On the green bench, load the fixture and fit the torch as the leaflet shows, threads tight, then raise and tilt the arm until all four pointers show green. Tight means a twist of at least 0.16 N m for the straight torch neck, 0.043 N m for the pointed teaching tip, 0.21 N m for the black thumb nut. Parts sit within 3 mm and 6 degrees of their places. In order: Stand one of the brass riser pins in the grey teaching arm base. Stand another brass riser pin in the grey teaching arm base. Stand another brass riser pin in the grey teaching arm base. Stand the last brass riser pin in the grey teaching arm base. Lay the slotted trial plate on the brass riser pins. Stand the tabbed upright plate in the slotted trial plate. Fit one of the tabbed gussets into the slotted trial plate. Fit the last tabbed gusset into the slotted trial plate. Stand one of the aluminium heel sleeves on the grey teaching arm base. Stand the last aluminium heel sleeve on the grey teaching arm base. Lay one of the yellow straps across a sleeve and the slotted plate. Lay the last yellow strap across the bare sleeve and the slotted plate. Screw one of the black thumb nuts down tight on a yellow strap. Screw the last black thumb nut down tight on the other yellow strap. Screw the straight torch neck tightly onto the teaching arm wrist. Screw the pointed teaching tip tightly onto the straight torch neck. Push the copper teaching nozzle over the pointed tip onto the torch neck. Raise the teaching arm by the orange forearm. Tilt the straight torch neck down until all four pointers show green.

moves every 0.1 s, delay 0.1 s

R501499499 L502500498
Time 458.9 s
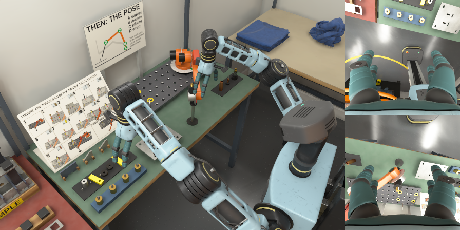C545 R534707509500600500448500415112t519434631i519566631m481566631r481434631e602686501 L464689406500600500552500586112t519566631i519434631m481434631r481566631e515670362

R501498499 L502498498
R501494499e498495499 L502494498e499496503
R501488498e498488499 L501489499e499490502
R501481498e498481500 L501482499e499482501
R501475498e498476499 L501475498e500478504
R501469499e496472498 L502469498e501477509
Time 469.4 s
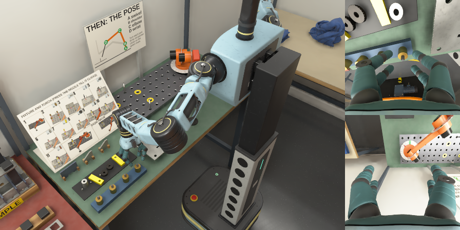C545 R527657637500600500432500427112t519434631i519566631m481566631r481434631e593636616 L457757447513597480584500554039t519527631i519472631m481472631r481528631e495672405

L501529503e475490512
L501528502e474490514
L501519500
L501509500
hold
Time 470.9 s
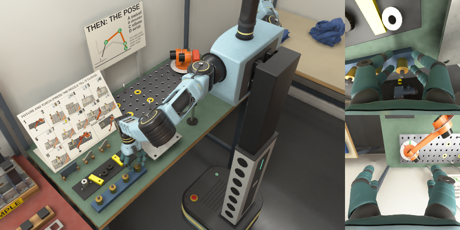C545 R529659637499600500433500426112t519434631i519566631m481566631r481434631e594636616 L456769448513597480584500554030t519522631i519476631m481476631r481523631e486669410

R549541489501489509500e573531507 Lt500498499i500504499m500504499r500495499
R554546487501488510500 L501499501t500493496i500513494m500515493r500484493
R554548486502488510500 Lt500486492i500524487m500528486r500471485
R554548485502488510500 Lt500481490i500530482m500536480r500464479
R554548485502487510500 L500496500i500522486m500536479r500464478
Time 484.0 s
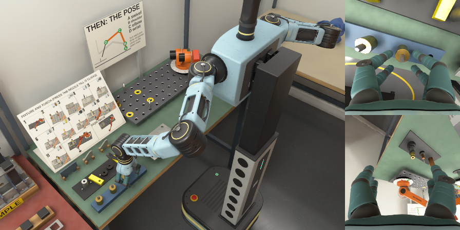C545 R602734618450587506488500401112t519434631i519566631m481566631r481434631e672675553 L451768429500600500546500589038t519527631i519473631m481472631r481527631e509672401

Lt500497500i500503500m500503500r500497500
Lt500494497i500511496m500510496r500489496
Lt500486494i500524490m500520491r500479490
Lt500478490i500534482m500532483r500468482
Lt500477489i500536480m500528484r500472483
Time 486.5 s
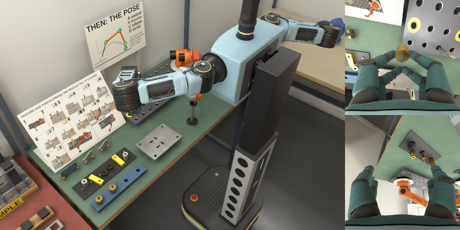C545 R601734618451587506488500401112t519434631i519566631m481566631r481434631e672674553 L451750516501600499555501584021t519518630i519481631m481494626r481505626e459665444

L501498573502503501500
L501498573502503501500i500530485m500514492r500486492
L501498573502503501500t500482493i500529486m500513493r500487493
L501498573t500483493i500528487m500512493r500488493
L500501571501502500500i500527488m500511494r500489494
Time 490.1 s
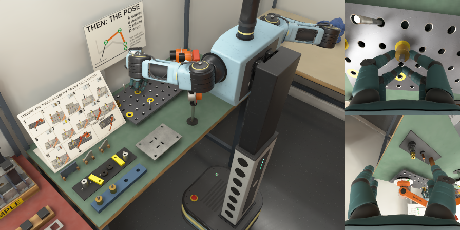C545 R602734619450587506488500401112t519434631i519566631m481566631r481434631e672675553 L452763571500600499561501579021t519518630i519481631m481494627r481505626e465677502

L500506498
L501506498
L501505498
hold
hold
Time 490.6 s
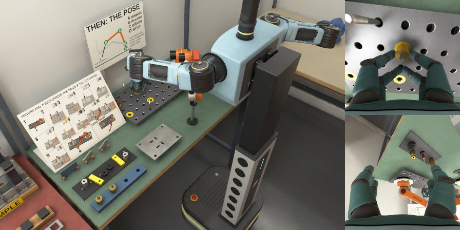C545 R602734619450587506488500401112t519434631i519566631m481566631r481434631e672675553 L452765571499600500561501579021t519518630i519481631m481494627r481505626e465678502

hold
L500499499
L500499499500500500500
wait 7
L500500498t500490497i500518493m500507497r500493497
L500501498t500498499i500504498m500502499r500498499
Lt500502500i500498500m500499500r500501500
L500499498t500503500i500496500m500497500r500503500
L500486498t500506500i500494500m500491501r500509501
L500470497t500510500i500491500m500485502r500516502
L499458486500499499500t500507500i500495500m500484503r500516503
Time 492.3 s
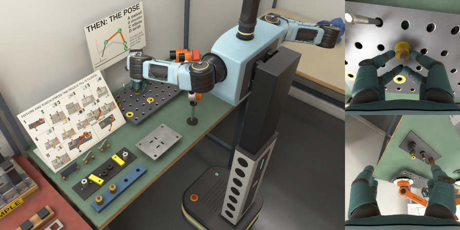C545 R602734619450587506488500401112t519434631i519566631m481566631r481434631e672675553 L452764571499600500561501579029t519522631i519477631m481491627r481509627e465678502

L499455472499498499500t500503500m500488503r500513503
L497464453499496499500t500499500m500492502r500508502
L496475439499495500500r500505501
L495484430500494499500
L495488427500494499500
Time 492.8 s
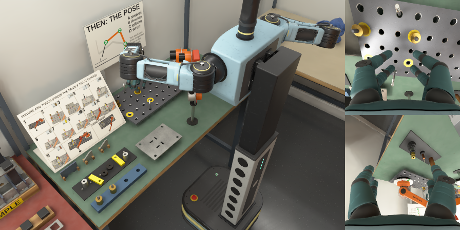C545 R602734619450587506488500401112t519434631i519566631m481566631r481434631e672675553 L451749558499600500558501582040t519528631i519472631m481474631r481526631e457667486

L495489426499494499500m500499500
L495489427499494499500
L495490427499494499500
L496491427499494499500
L496492426499494499500
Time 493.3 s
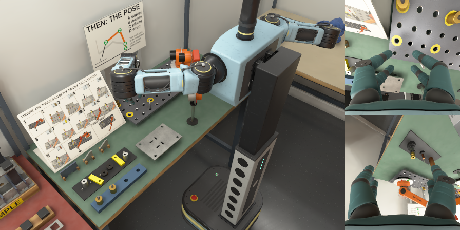C545 R601734619450587506488500401112t519434631i519566631m481566631r481434631e672675553 L449744528499600500551500586039t519528631i519472631m481473631r481527631e456664455

L496493426499494500500
L495494426499494499500
L495495427499494500500
L495496427499494499500
L496498426499494500500e552514450
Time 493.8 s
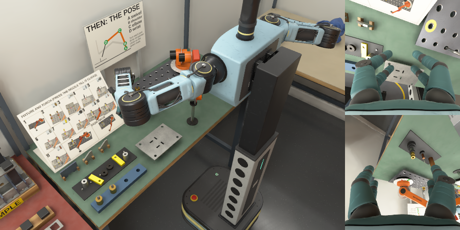C545 R601734618450587506488500401112t519434631i519566631m481566631r481434631e672675553 L446741497499600501543499590039t519528631i519472631m481473631r481527631e469666426

L496499426499494499500e555516455
L496500426499494500500
L496502427499494500500
L495503427498494500500
L495503426498494499500e545506482
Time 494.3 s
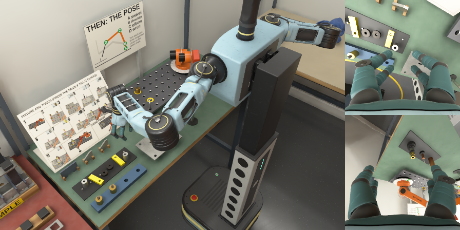C545 R601734618450587506488500401112t519434631i519566631m481566631r481434631e672675553 L444740466499600501535499594039t519527631i519472631m481473631r481527631e492672407

L495503426499494499500e542505486
L495503426499494500500e537505490
L495505427499494500500e531503493
L495508429499494500500e525502495
L496512435499494500500e518502497
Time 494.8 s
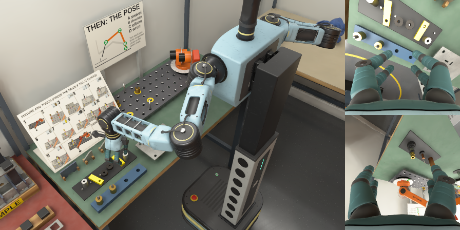C545 R602734618450587506488500401112t519434631i519566631m481566631r481434631e672675553 L442742436500600501526499596039t519527631i519472631m481473631r481527631e509674401

L497522452e508503499
L498530470e499505501
L499534486
L499531495
L500520499
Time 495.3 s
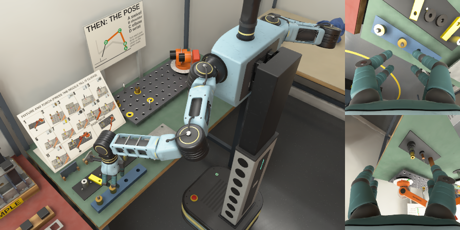C545 R602734618450587506488500401112t519434631i519566631m481566631r481434631e672675553 L441751417500600501521499598039t519527631i519472631m481473631r481527631e512676401

hold
hold
hold
L500500500
hold
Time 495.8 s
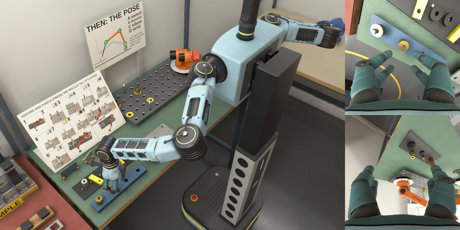C545 R602734618450587506488500401112t519434631i519566631m481566631r481434631e672675553 L441756416500600500521500598039t519527631i519472631m481473631r481527631e511676401

hold
hold
L500500501
L500500502
L500500503
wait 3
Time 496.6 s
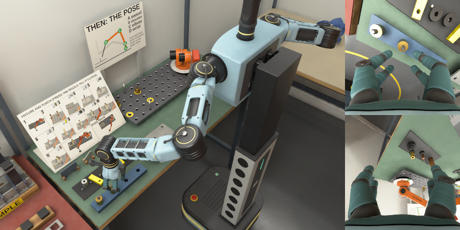C545 R602734618450587506488500401112t519434631i519566631m481566631r481434631e672675553 L440757417500600500521500598039t519527631i519472631m481473631r481527631e511676401

L499511501
L498523502e491507503
L498530503
L498529502
L500520501
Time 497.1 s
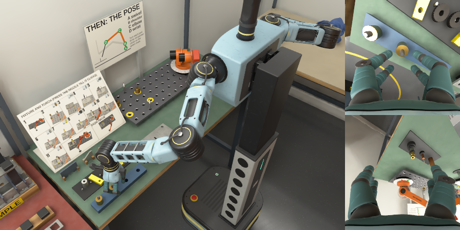C545 R602734618450587506488500401112t519434631i519566631m481566631r481434631e672675553 L440764418500600500521500598039t519527631i519472631m481473631r481527631e508678402

hold
hold
hold
L500500501
hold
hold
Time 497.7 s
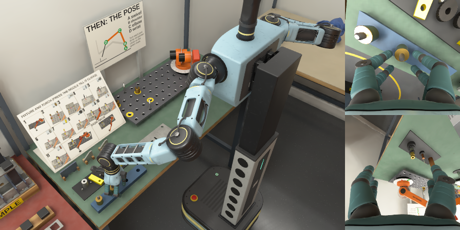C545 R602734618450587506488500401112t519434631i519566631m481566631r481434631e672675553 L440768418500600500521500598039t519527631i519472631m481473631r481527631e507679402

hold
hold
L500499500500499500500t500489500i500511500m500511500r500489500
hold
L499500500t500490500i500511500m500510500
L499500500t500496498i500509497m500509497r500492497
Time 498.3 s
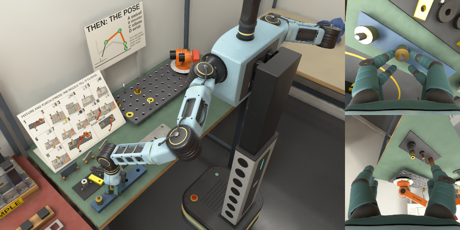C545 R602734618450587506488500401112t519434631i519566631m481566631r481434631e672675553 L440768418500600500521500598024t519519631i519479631m481481631r481519631e506679402

Lt500487494i500523490m500520491r500480491
Lt500478489i500534481m500530482r500470483
Li500534481
L500497500m500519488r500481488
L500484500m500518489r500482489
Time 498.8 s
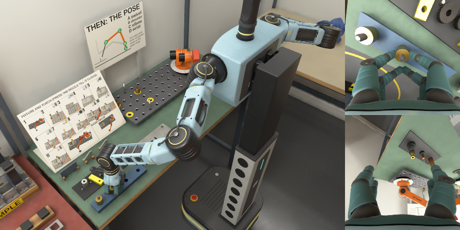C545 R601734618450587506488500401112t519434631i519566631m481566631r481434631e672675553 L439768417500600500520500598021t519518630i519481630m481495625r481505626e506679403

L501467501e512495496
L502450505e516492495
L504441513500498500500e517491495
L507449532500495500500e509492497
L510464551500492500500e501496499
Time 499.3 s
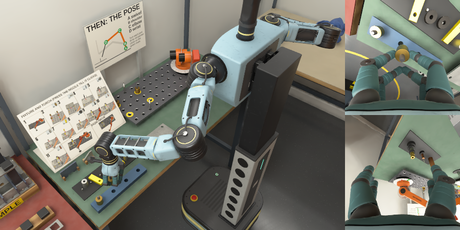C545 R601734618451587506488500401112t519434631i519566631m481566631r481434631e672675553 L440751420499600500519500598021t519518630i519481630m481495625r481505626e511676401

L513478565500490499500e489498502
L514484570500489499500e482500504
L515485572500489499500e477500505
L516486572500489500500e470498508
L516486572501489500500e465499511
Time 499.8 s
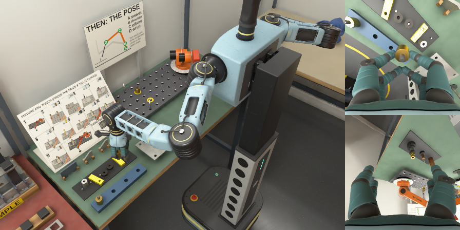C545 R601734618451587506488500401112t519434631i519566631m481566631r481434631e672675553 L445742447500600499505501600021t519518630i519481630m481495625r481505626e507675402

L517487572501489500500e458497516
L516489573501488500500e452493520
L516491573501488499500e446489527
L516493573501488499500
L517494573501489499500
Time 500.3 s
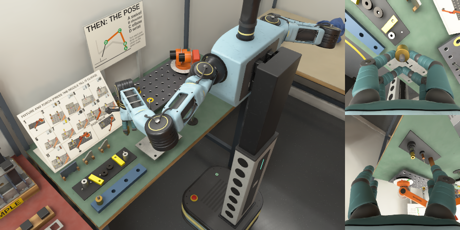C545 R601734618451587506488500401112t519434631i519566631m481566631r481434631e672675553 L452738477500600499488501599021t519518630i519481630m481495625r481505626e489673409

L516496573501489500500
L517498573501489500500
L517500573501488500500e453476566
L517501573501488500500e459479573
L517503572501488500500e468484575
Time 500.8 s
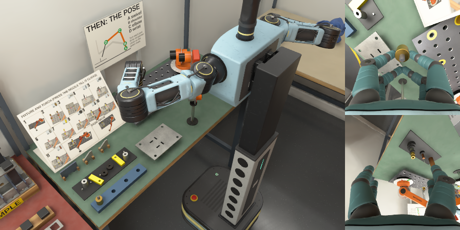C545 R601734618451587506488500401112t519434631i519566631m481566631r481434631e672675553 L459737508500600499472501596021t519518630i519481630m481495625r481505626e465664431

L517504572502488500500e477489577
L517506572502489501500
L517505572502489501500
L517506572501489500500
L517508570501488500500
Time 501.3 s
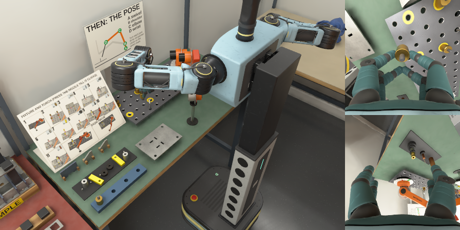C545 R601734619451587506488500401112t519434631i519566631m481566631r481434631e672676553 L465739538500600499456501590021t519518630i519481630m481495625r481505626e455659464

L515516560501490500500
L512525546502492501500
L507533527
L503537512
L501536502
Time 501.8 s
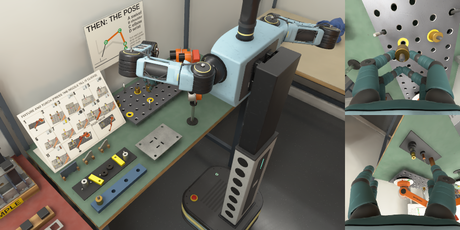C545 R602734619451587506488500401112t519434631i519566631m481566631r481434631e672676552 L470749559500600499446501584021t519518630i519481630m481495625r481505626e458665489

L500531499
L500520499
L500510499
hold
hold
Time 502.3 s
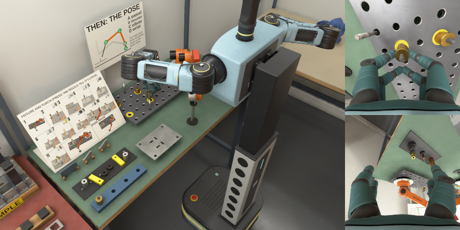C545 R601734619451587506488500401112t519434631i519566631m481566631r481434631e672676552 L470759560500600500446500584021t519518630i519481630m481495625r481505626e459671492

hold
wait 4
L500499497
hold
hold
hold
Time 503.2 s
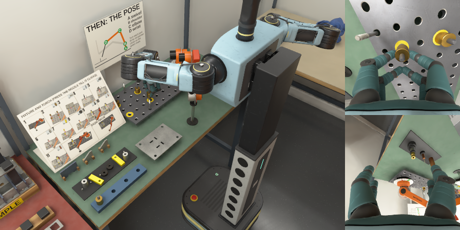C545 R602734619450587506488500401112t519434631i519566631m481566631r481434631e672676553 L470759559500600500446500584021t519518630i519481630m481495625r481505626e459671491

hold
L501500499499500500500
L502502499498500499500
L503503499
L502503499
L501502499
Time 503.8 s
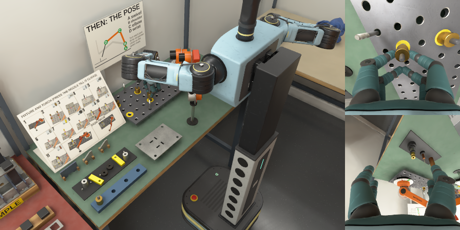C545 R602734619450587506488500401112t519434631i519566631m481566631r481434631e672676553 L471760559501600498446502584021t519518630i519481630m481495625r481505626e459671492

L500503499
L500505499
L500506498
L500506498
L500506498
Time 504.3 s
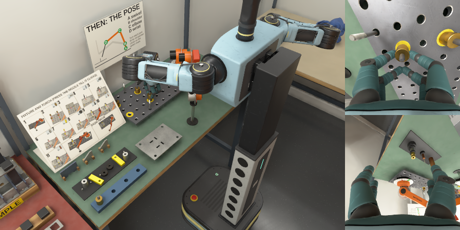C545 R602734619450587506488500401112t519434631i519566631m481566631r481434631e672676552 L471762559501600498446502584021t519518630i519481630m481495625r481505626e460672493

L500506499
L500507499
L501506499
L501504498
hold
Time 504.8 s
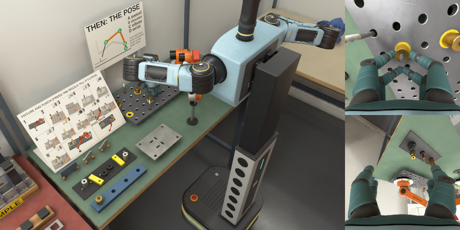C545 R602734619450587506488500401112t519434631i519566631m481566631r481434631e672676552 L471765559501600498446502584021t519518630i519481630m481495625r481505626e460674493

L500501498
Lt500480491i500534480
hold
hold
L500499499
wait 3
L500501498t500484494i500527487m500514492r500486492
Lt500494499i500510497m500505498r500495498
Lt500501500i500499500m500499500r500501500
L500499499t500503500i500497500m500497500r500503500
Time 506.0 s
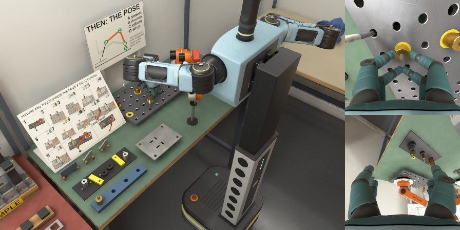C545 R602734619450587506488500401112t519434631i519566631m481566631r481434631e672676553 L471765559500600498446502584022t519519630i519481630m481494626r481506626e460674493

L500485499t500505500i500495500m500495500r500505500
L500468497t500509500i500492500m500486503r500514503
L500450491500501500500t500507501m500484504r500516504
L501443481t500503501i500496500m500485504r500515504
L501451462500504499500r500510503
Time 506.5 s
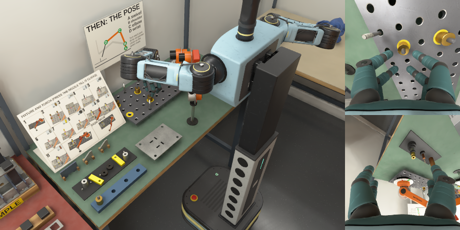C545 R601734619450587506488500401112t519434631i519566631m481566631r481434631e672676553 L471754558500600498446501584039t519528631i519473631m481481629r481519629e459670491

L502464444499506499500m500494501
L502475431499508499500m500497501r500503501
L502480426499508499500m500498501r500502500
L502482425499509499500e505492425
L501483424499509499500
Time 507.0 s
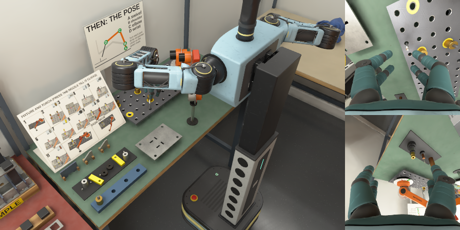C545 R601734619450587506488500401112t519434631i519566631m481566631r481434631e672676553 L471740534500600499454501589039t519527631i519472631m481473631r481527631e455661467

L498485425499509500500
L495487424499509500500
L491490425499510500500
L488492425499510499500
L484495425499511499500
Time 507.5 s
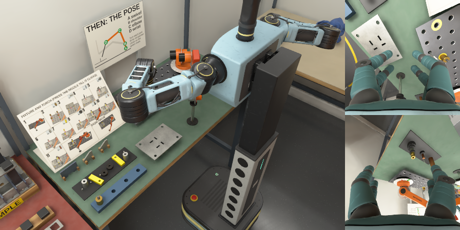C545 R601734618450587506488500401112t519434631i519566631m481566631r481434631e672676553 L469734502500600500467500594039t519527631i519472631m481473631r481527631e465665431

L480497426499511500500e571529441
L477500427498511500500e568526456
L475502428498511500500e563520468
L472504429498511500500e555513477
L470505429499511500500e547509484
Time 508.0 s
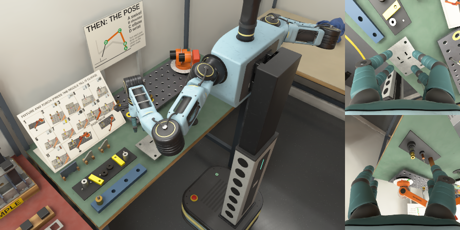C545 R602734618450587506488500401112t519434631i519566631m481566631r481434631e672676553 L460733472501600500482500598039t519527631i519472631m481473631r481527631e494676406

L469505429499511500500e537504489
L469506429499512500500e528502493
L468506430499512501500e519500496
L468506430499512501500e513499497
L468505430499511501500e504498499
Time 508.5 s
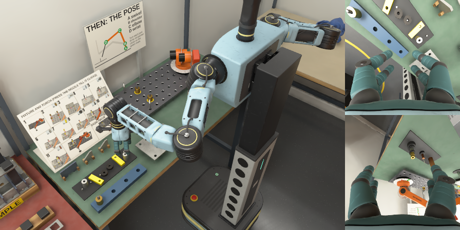C545 R602734618450587506488500401112t519434631i519566631m481566631r481434631e672676553 L446736443501600501499499600039t519527631i519472631m481473631r481527631e509679402

L468505430499511501500e498498500
L468505430499511501500e492497501
L469507432499511501500e488496502
L473515440499510501500e483500504
L479524452499508501500
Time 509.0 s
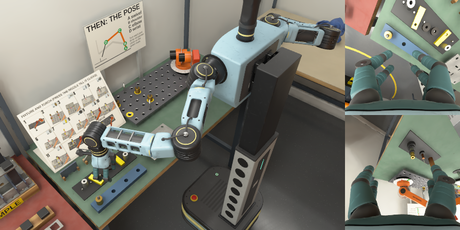C545 R602734618450587506488500401112t519434631i519566631m481566631r481434631e672676553 L433739414501600501515499599039t519527631i519472631m481473631r481527631e508678402

L486532470
L493536485498503501500
L498536495
L500532499e496506503
L501521500
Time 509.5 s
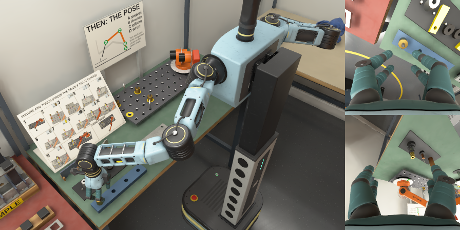C545 R601734618450587506488500401112t519434631i519566631m481566631r481434631e672676553 L428752404501600500521499598039t519527631i519472631m481473631r481527631e502679404

hold
L500503500
hold
hold
hold
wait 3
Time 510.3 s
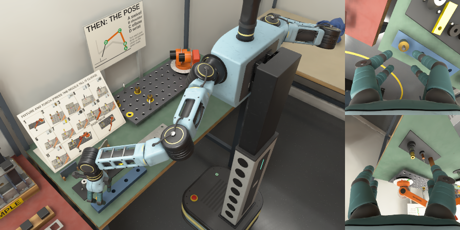C545 R601734618450587506488500401112t519434631i519566631m481566631r481434631e672675553 L428756403501600500521500598039t519527631i519472631m481473631r481527631e501680404

L501500502
hold
hold
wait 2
L499511502
L498522503500500501500
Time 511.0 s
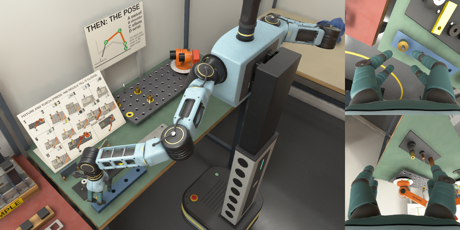C545 R601734618450587506488500401112t519434631i519566631m481566631r481434631e672675553 L429757404501600500521500598039t519527631i519472631m481473631r481527631e501680404

L498530503
L499529502e493507504
L500520501
hold
hold
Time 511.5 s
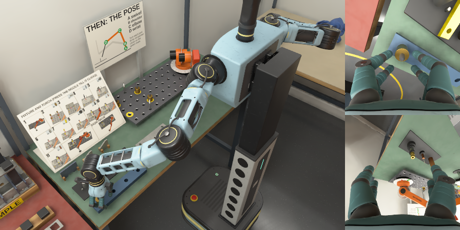C545 R601734618451587506488500401112t519434631i519566631m481566631r481434631e672676553 L428767405500600500521500598039t519527631i519472631m481473631r481527631e498682406

hold
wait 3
L500500501500499500500t500488500i500511500m500512500r500489500
hold
L500500500t500495500i500511500m500506500r500489500
Lt500500499i500499500m500505500r500495500
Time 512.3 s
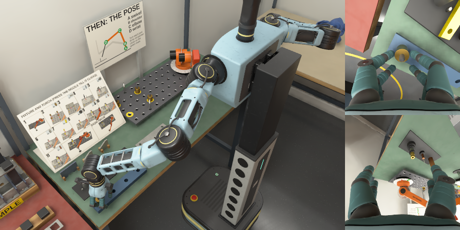C545 R601734618450587506488500401112t519434631i519566631m481566631r481434631e672676553 L428768405500600500521500598025t519519631i519478631m481480632r481521631e498682406

Lt500494498i500507498m500507497r500495498
Lt500484495i500518493m500519492r500485493
Lt500478491i500530486m500528485r500474486
L501497500500501500500t500478490i500532484m500525485r500475486
L501484500t500480491i500531485m500516491r500484491
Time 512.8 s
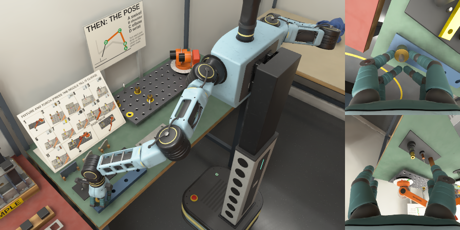C545 R601734618450587506488500401112t519434631i519566631m481566631r481434631e672676553 L428768405500600500521500598022t519517631i519479631m481495626r481507627e498682406

L501470504500500500500t500482493i500528487m500513493r500487493
L503462519500496500500t500483493i500527488m500512494r500488494e512493494
L505464538500493500500t500484494i500526489m500511495r500489495e512494495
L507473556500490500500t500485495i500525490m500510496r500490496e505498498
L509482566500489500500i500524491m500509496r500491496e499498500
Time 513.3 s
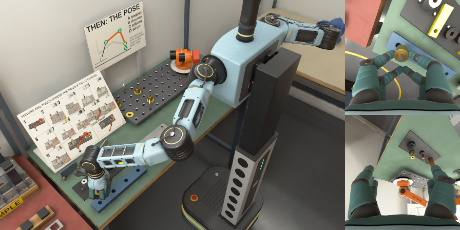C545 R601734618451587506488500401112t519434631i519566631m481566631r481434631e672676553 L429757409499600500518500598021t519517630i519479631m481495627r481507627e502680404

L510489571500488499500t500486495i500523491m500508496e493498502
L510491573501487499500t500487496i500521492m500507497r500493497e487498504
L510492574501487499500t500489496i500519493m500505498r500495498e481499507
L510493574501487500500t500490496i500518493m500503498r500496498
L510493573501487500500t500491497i500516495m500502499r500498499
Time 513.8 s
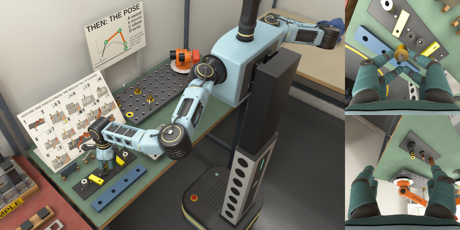C545 R601734618451587506488500401112t519434631i519566631m481566631r481434631e672676553 L432752438500600499500501600022t519517631i519479631m481495627r481507627e499679405

L510493573501487500500i500515495m500501499r500499499e463485517
L511494573501487500500t500492497e457477522
L511495574501487500500e455479528
L512497575501487500500t500491497
L511497574501487500500t500490497i500517494m500503499r500496499
